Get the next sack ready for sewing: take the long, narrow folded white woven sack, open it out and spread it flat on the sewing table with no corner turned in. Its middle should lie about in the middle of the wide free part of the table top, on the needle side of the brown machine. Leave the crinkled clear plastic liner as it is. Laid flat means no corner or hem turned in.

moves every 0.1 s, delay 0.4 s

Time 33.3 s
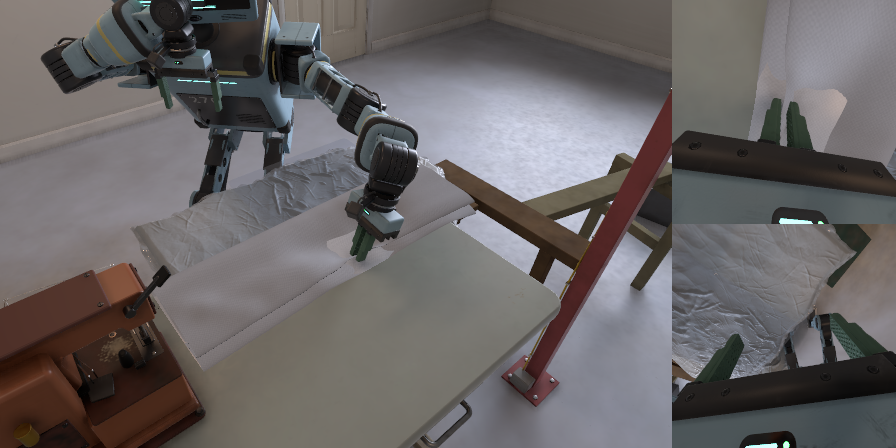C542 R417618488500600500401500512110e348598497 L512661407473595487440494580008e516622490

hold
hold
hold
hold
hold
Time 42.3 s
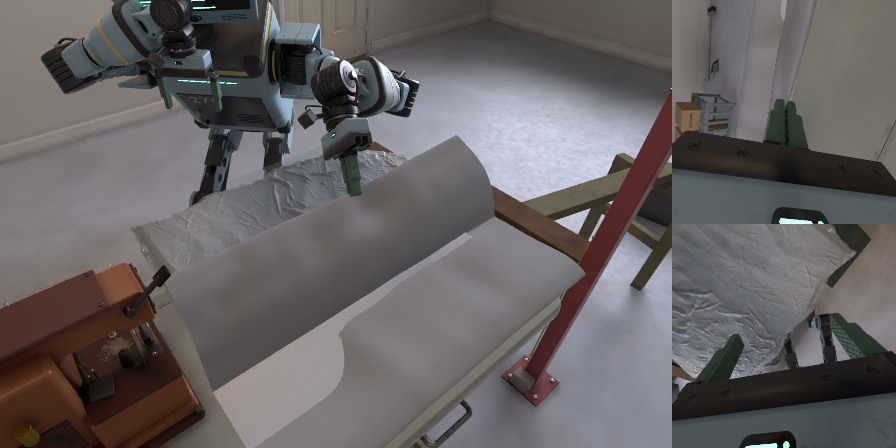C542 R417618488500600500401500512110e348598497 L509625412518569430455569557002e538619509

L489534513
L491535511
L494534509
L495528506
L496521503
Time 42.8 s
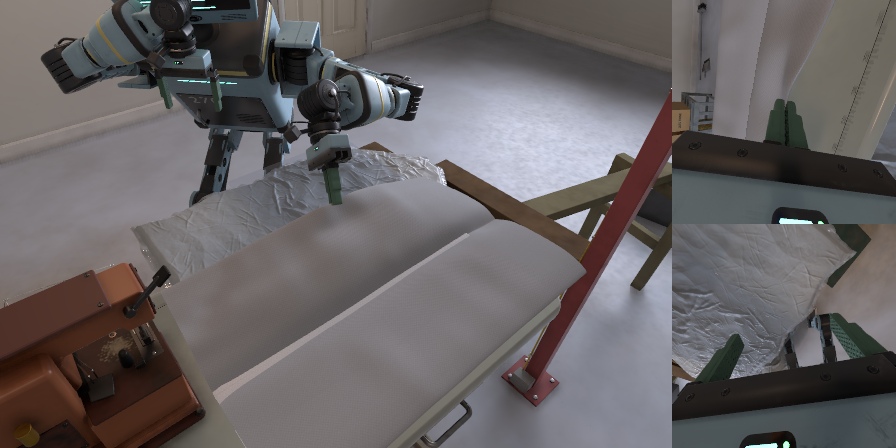C542 R417618488500600500401500512110e348598497 L500640423517571431454567558002e542624514

L498511501
hold
hold
hold
hold
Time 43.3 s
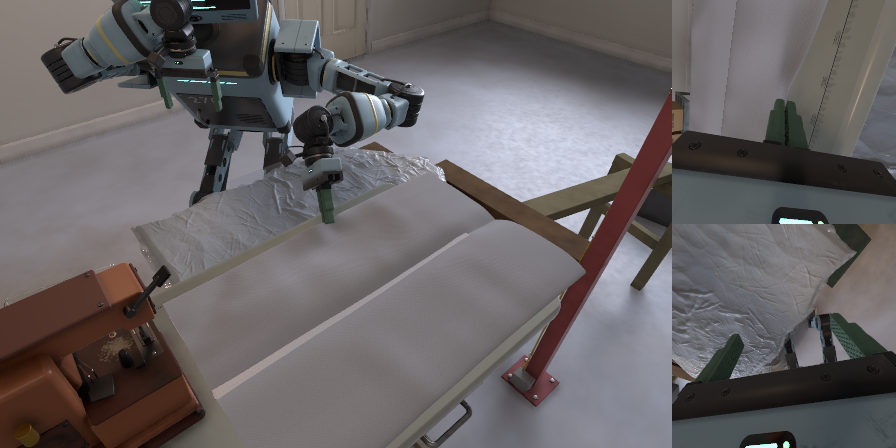C542 R417618488500600500401500512110e348598497 L497657427517571431454567558002e544629517

hold
hold
hold
hold
hold
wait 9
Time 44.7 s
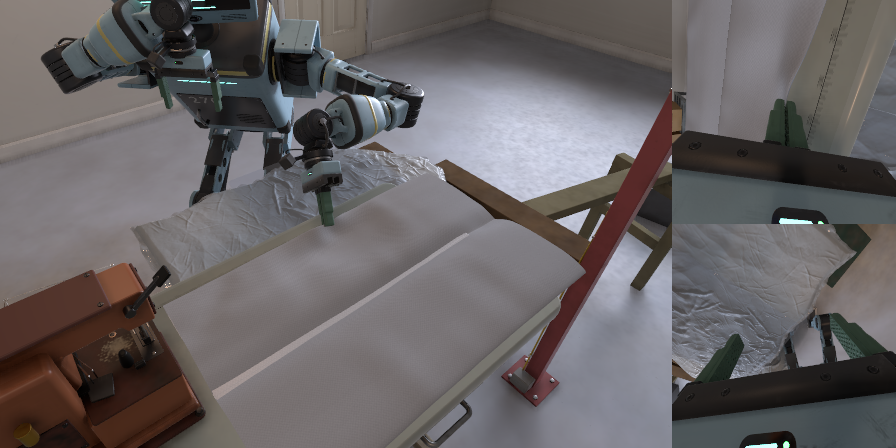C542 R417618488500600500401500512110e348598497 L497657427516571431454567558002e544630517

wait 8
L500500500500500500520
hold
hold
hold
L498496505501500500511
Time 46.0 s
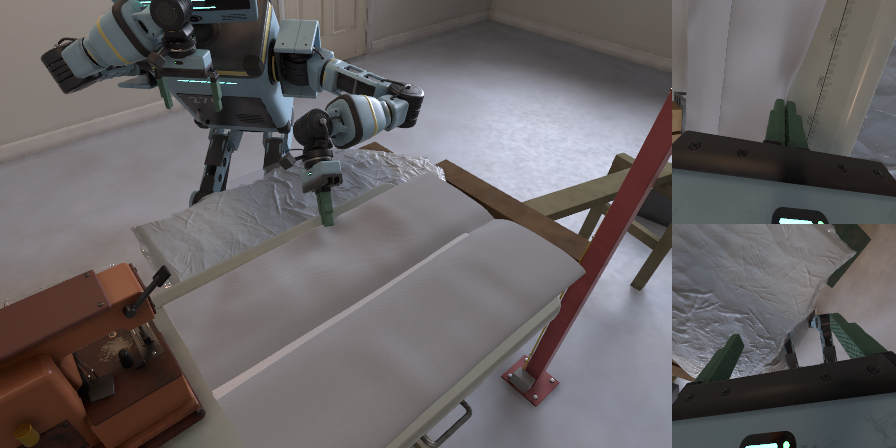C542 R417618488500600500401500512110e348598497 L497657427516571431454567558002e544630517

L494487512e502492501
L490476519501500501513
L487467523503500502500
L486462523505499504510
L486459520507499505500
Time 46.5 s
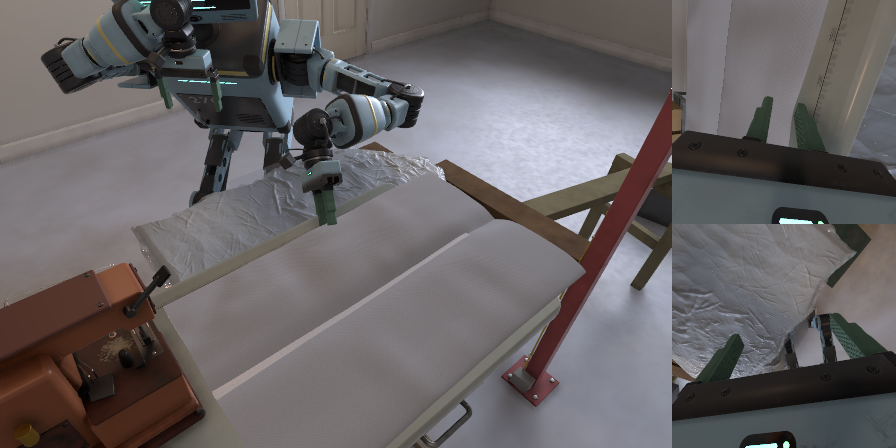C542 R417618488500600500401500512110e348598497 L496656429516571432454567559031e544628517

L488458518508500506511
L488457517509501506500
L490461516508500506505e491481489
L492470512506500505500
L495481508504500503500
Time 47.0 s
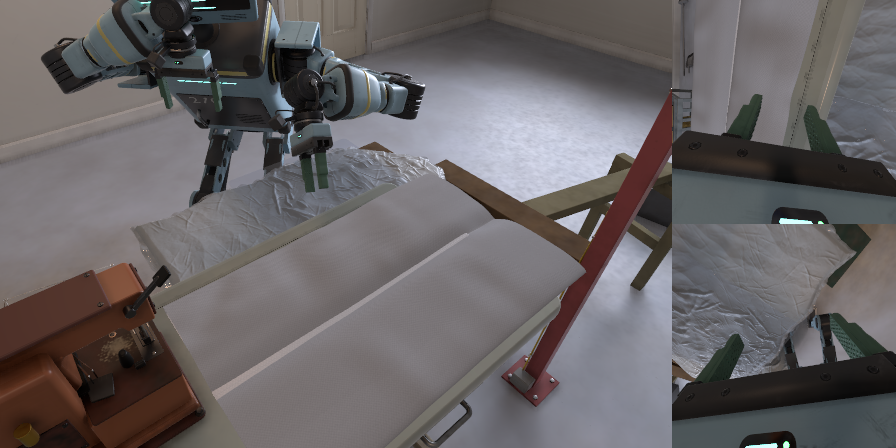C542 R417618488500600500401500512110e348598497 L489637440512577438450559563061e542621513

L498493503
hold
hold
hold
hold
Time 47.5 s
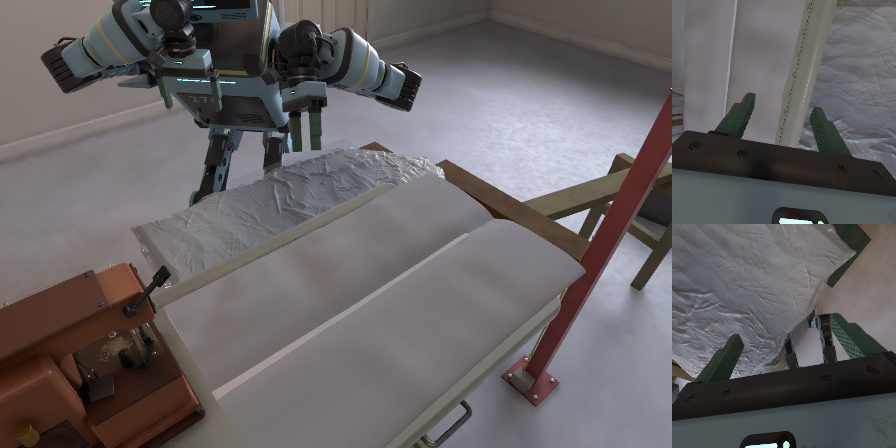C542 R417618488500600500401500512110e348598497 L485621447505585447446547569070e539615509

hold
hold
hold
hold
hold
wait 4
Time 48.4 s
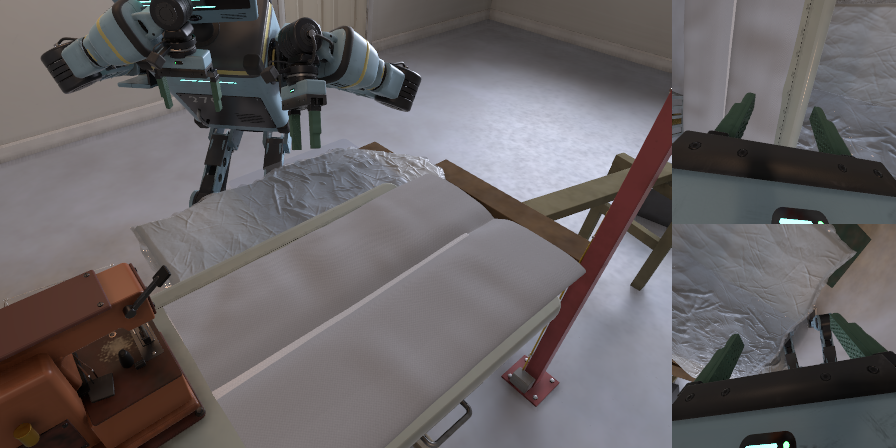C542 R417618488500600500401500512110e348598497 L485621447505585447446547569070e539615509

hold
hold
hold
hold
hold
hold
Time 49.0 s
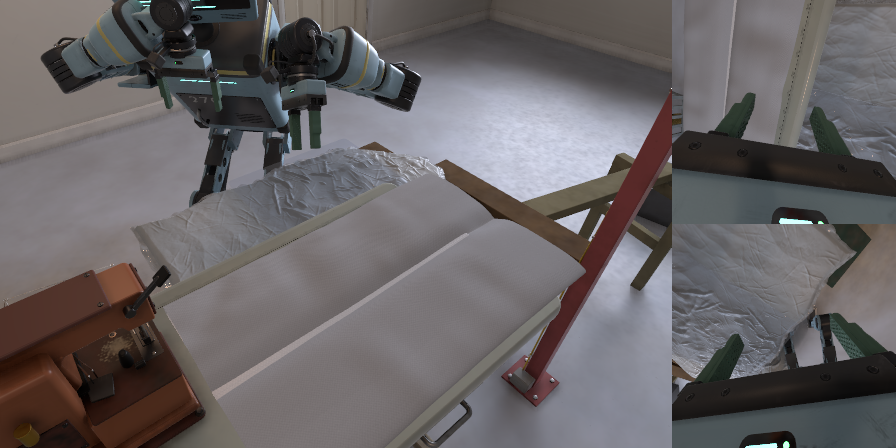C542 R417618488500600500401500512110e348598497 L485621447505585447446547569070e539615509

hold
hold
hold
hold
hold
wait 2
